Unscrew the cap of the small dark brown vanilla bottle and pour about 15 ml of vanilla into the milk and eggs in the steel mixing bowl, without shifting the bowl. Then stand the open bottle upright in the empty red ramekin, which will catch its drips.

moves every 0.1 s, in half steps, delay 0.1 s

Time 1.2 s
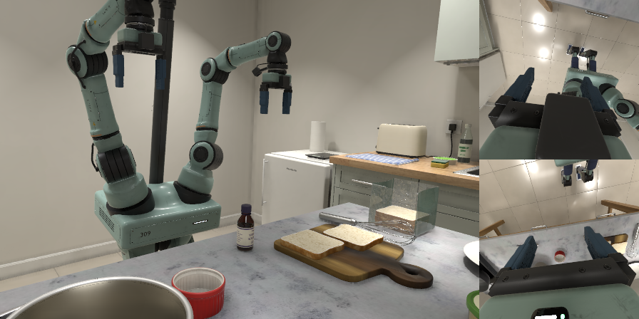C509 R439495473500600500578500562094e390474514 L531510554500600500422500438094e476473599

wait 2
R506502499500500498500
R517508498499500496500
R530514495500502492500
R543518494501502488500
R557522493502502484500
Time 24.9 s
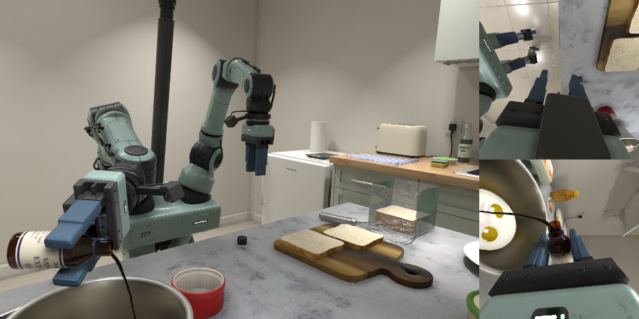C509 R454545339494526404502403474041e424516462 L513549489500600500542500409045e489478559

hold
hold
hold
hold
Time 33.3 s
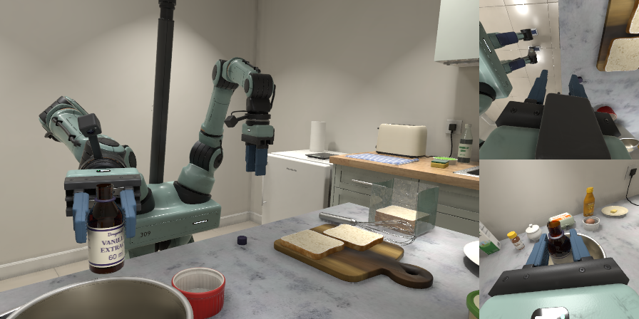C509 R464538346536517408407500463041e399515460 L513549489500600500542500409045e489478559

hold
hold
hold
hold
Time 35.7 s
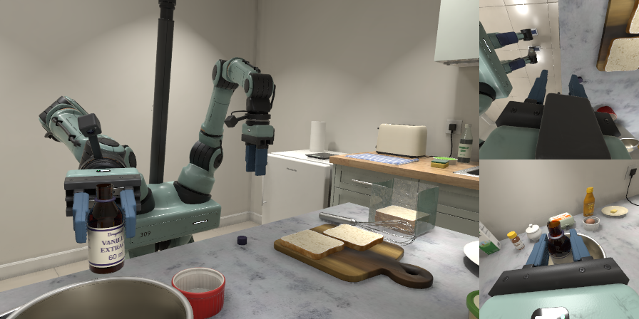C509 R464538346536517408407500463041e399515460 L513549489500600500542500409045e489478559

hold
hold
hold
hold
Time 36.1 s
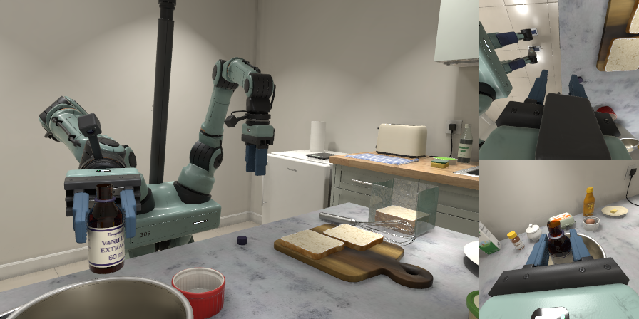C509 R464538346536517408407500463041e399515460 L513549489500600500542500409045e489478559

hold
hold
hold
hold
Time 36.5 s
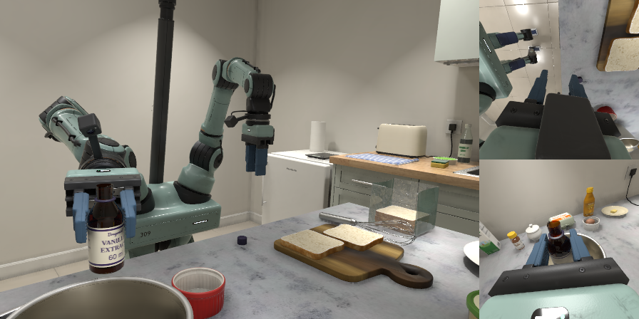C509 R464538346536517408407500463041e399515460 L513549489500600500542500409045e489478559

hold
hold
hold
hold
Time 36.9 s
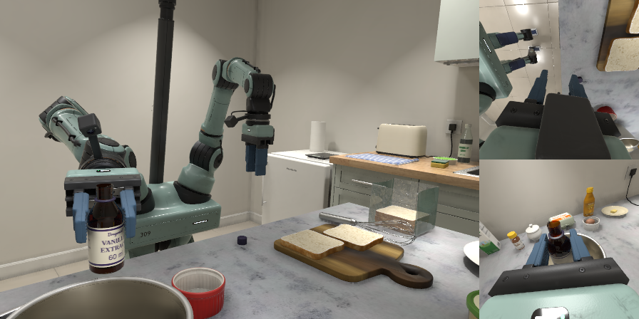C509 R464538346536517408407500463041e399515460 L513549489500600500542500409045e489478559

hold
hold
hold
hold
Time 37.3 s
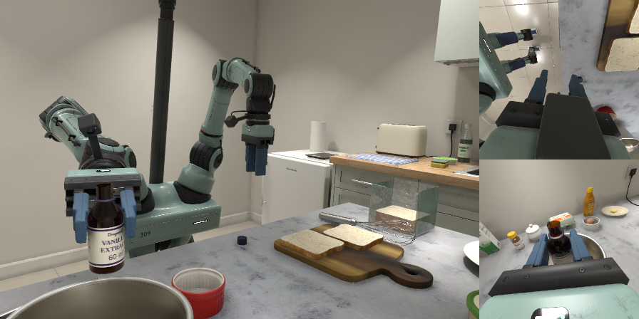C509 R464538346536517408407500463041e399515460 L513549489500600500542500409045e489478559

hold
hold
hold
hold
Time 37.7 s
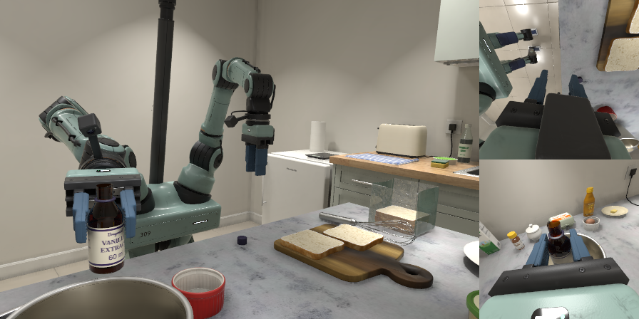C509 R464538346536517408407500463041e399515460 L513549489500600500542500409045e489478559

hold
hold
hold
hold
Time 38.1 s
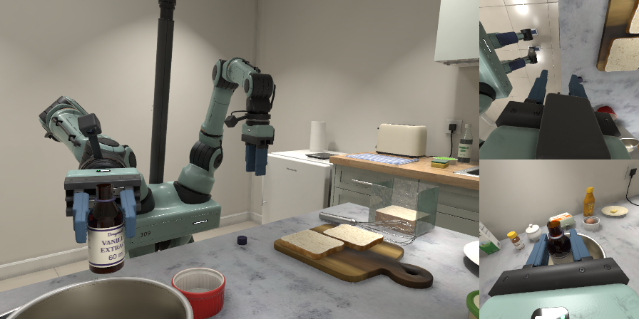C509 R464538346536517408407500463041e399515460 L513549489500600500542500409045e489478559

hold
hold
hold
hold
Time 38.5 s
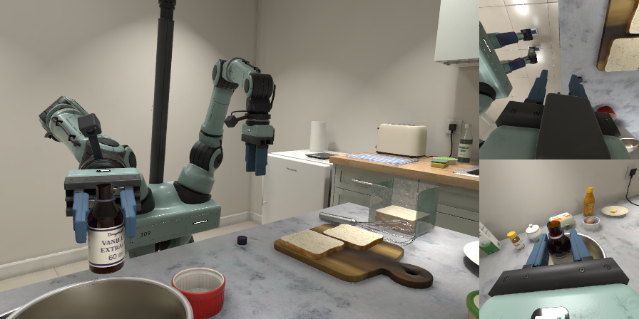C509 R464538346536517408407500463041e399515460 L513549489500600500542500409045e489478559

hold
hold
hold
hold
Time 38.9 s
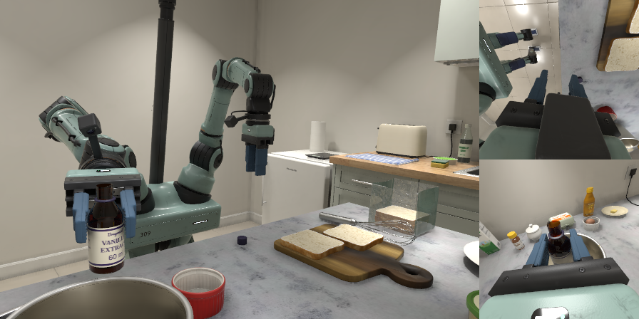C509 R464538346536517408407500463041e399515460 L513549489500600500542500409045e489478559

hold
hold
hold
hold
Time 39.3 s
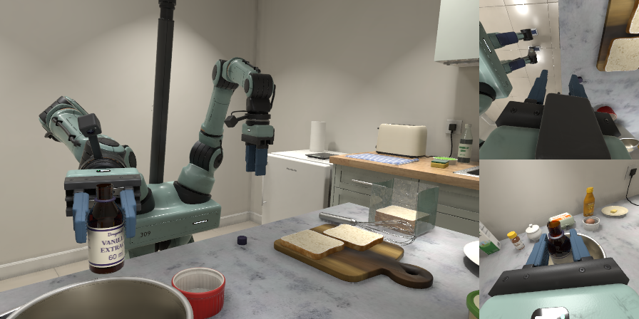C509 R464538346536517408407500463041e399515460 L513549489500600500542500409045e489478559

hold
hold
hold
hold
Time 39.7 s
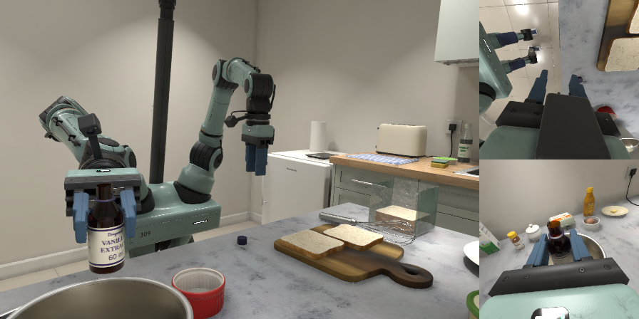C509 R464538346536517408407500463041e399515460 L513549489500600500542500409045e489478559

hold
hold
hold
hold
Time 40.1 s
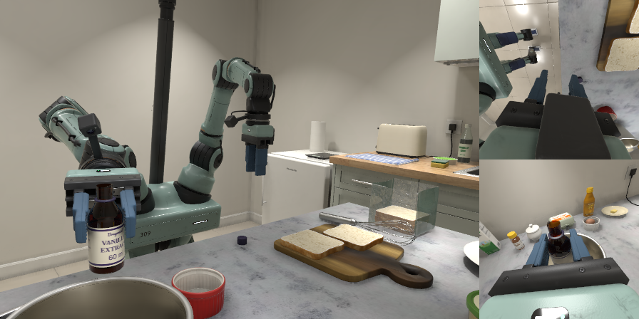C509 R464538346536517408407500463041e399515460 L513549489500600500542500409045e489478559

hold
hold
hold
hold
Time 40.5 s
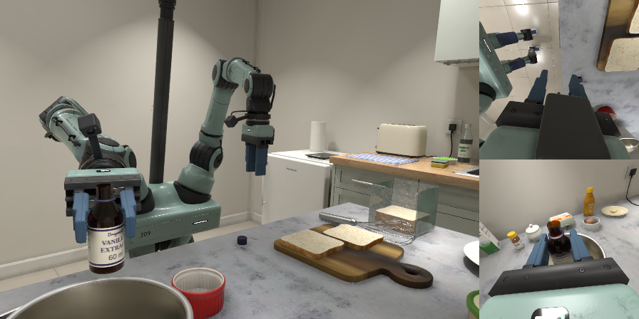C509 R464538346536517408407500463041e399515460 L513549489500600500542500409045e489478559

hold
hold
hold
hold
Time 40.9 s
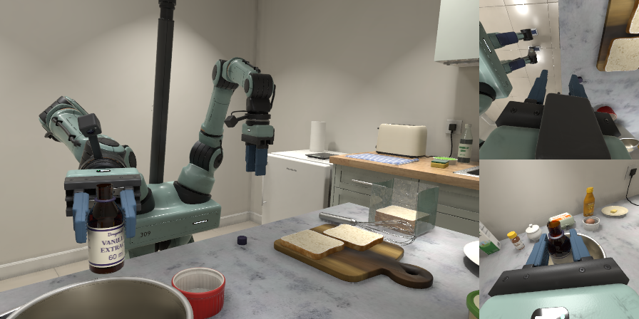C509 R464538346536517408407500463041e399515460 L513549489500600500542500409045e489478559

hold
hold
R508500510
R515500524500498500500
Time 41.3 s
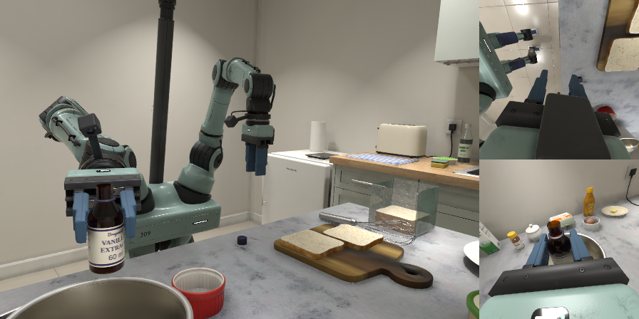C509 R464538346536517408407500463041e399515460 L513549489500600500542500409045e489478559

R530500548
R542500567500498500500
R556504587500498500500
R563508599500496500500
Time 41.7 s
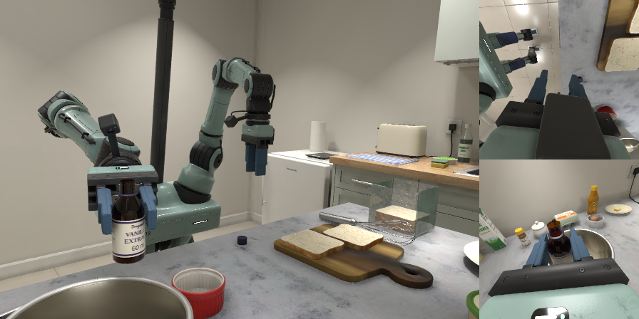C509 R469538355537517409407500462041e397511461 L513549489500600500542500409045e489478559

R568518602
R565532599500496500500
R561554590
R552568578
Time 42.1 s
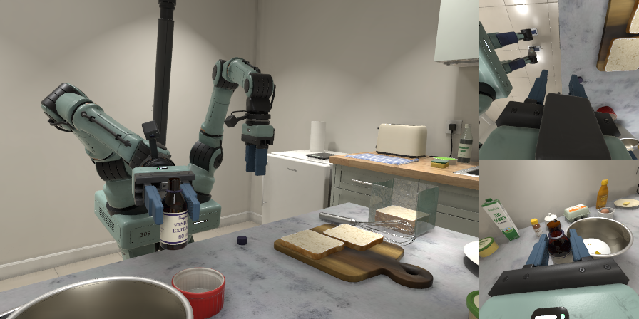C509 R481542373539517410408500460041e398507464 L513549489500600500542500409045e489478559

R540574557500498500500
R526568537
R512554517
R504536509
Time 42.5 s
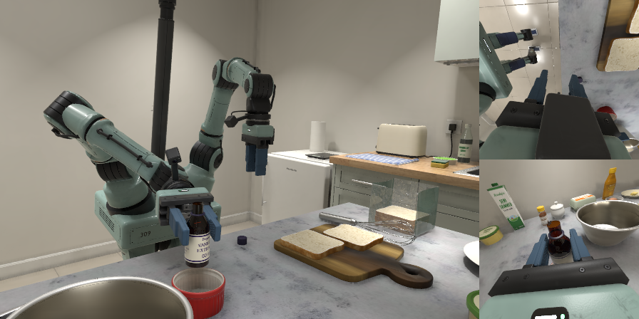C509 R487554383540517410409500460041e401511461 L513549489500600500542500409045e489478559

hold
hold
hold
hold
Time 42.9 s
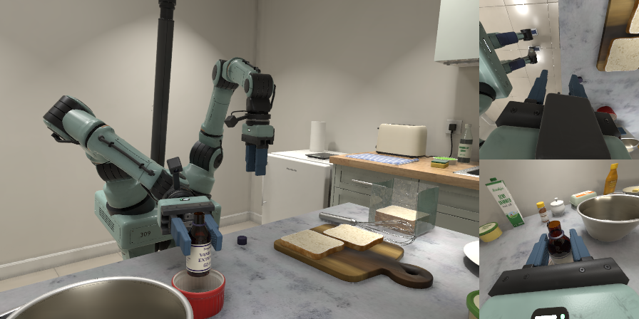C509 R488558384540517410409500459041e401514460 L513549489500600500542500409045e489478559

hold
hold
R500500500
hold
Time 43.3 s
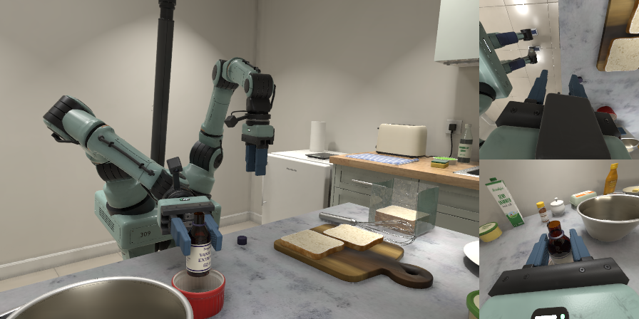C509 R488558384540517410409500459041e401514460 L513549489500600500542500409045e489478559

hold
hold
hold
hold
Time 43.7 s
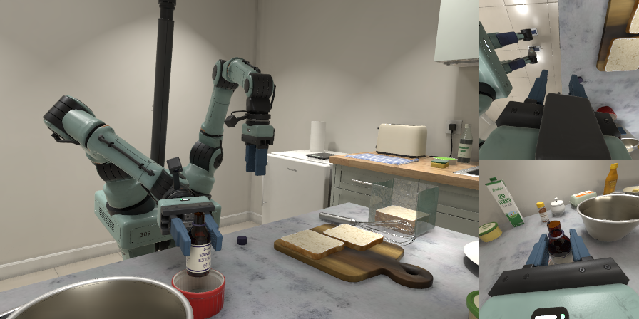C509 R488558384540517410409500459041e401514460 L513549489500600500542500409045e489478559

hold
hold
hold
hold
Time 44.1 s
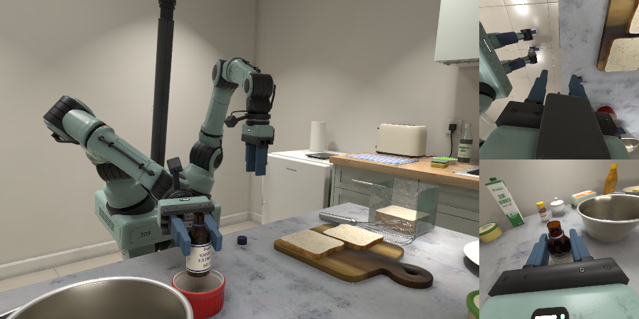C509 R488558384540517410409500459041e401514460 L513549489500600500542500409045e489478559

hold
hold
hold
hold
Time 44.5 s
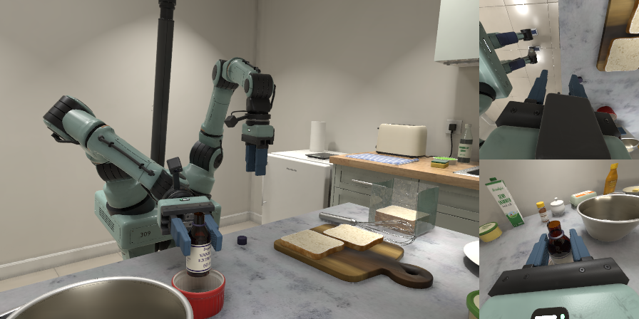C509 R488558384540517410409500459041e401514460 L513549489500600500542500409045e489478559

hold
hold
hold
hold
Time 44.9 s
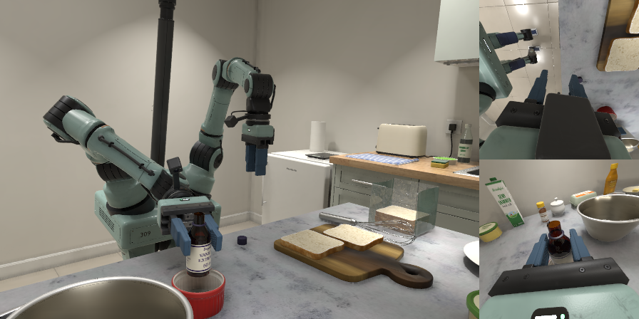C509 R488558384540517410409500459041e401514460 L513549489500600500542500409045e489478559

hold
hold
hold
hold
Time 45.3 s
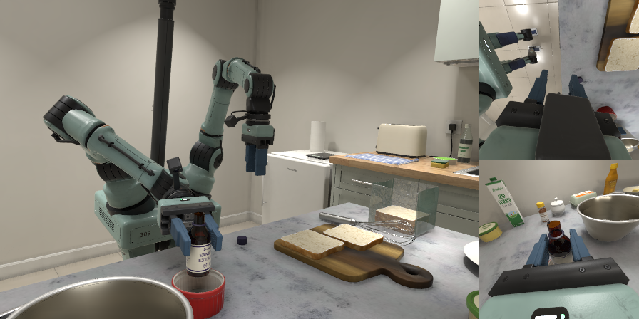C509 R488558384540517410409500459041e401514460 L513549489500600500542500409045e489478559

hold
hold
hold
hold
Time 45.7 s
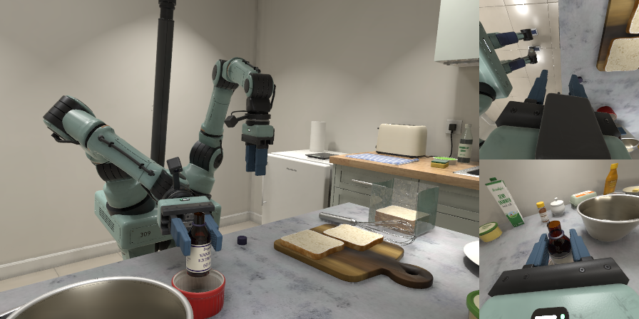C509 R488558384540517410409500459041e401514460 L513549489500600500542500409045e489478559

hold
hold
hold
hold
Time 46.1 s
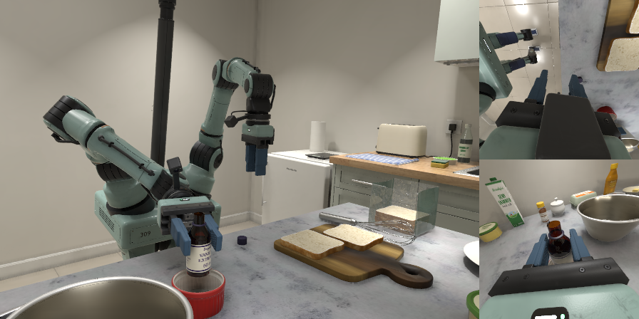C509 R488558384540517410409500459041e401514460 L513549489500600500542500409045e489478559

hold
hold
hold
hold
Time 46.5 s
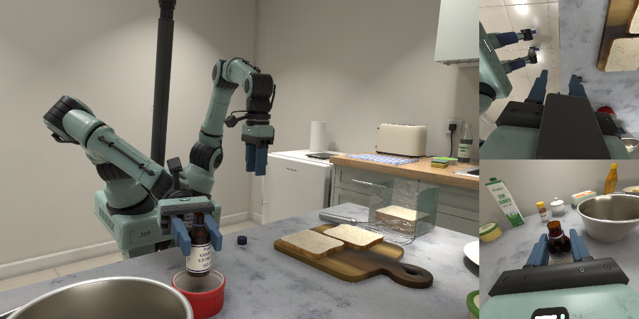C509 R488558384540517410409500459041e401514460 L513549489500600500542500409045e489478559

hold
hold
hold
hold
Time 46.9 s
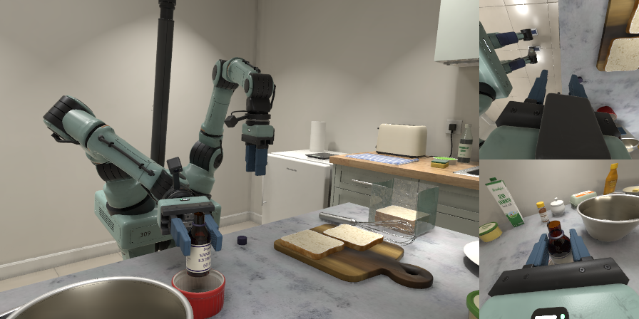C509 R488558384540517410409500459041e401514460 L513549489500600500542500409045e489478559

hold
hold
hold
hold
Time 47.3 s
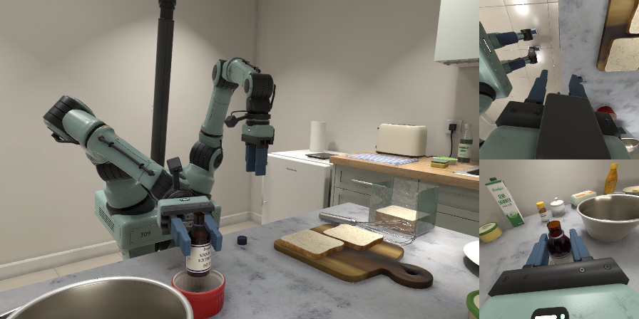C509 R488558384540517410409500459041e401514460 L513549489500600500542500409045e489478559

hold
hold
hold
hold
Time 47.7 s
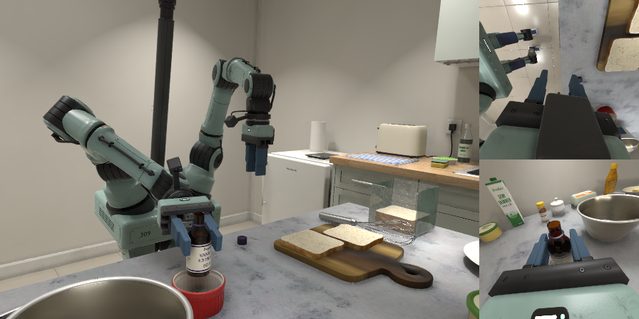C509 R488558384540517410409500459041e401514460 L513549489500600500542500409045e489478559

hold
hold
hold
hold
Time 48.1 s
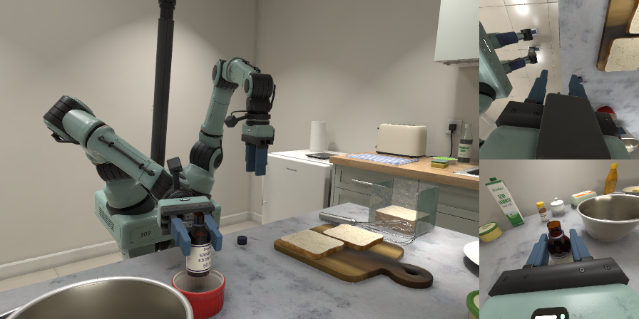C509 R488558384540517410409500459041e401514460 L513549489500600500542500409045e489478559

hold
hold
hold
R500500500
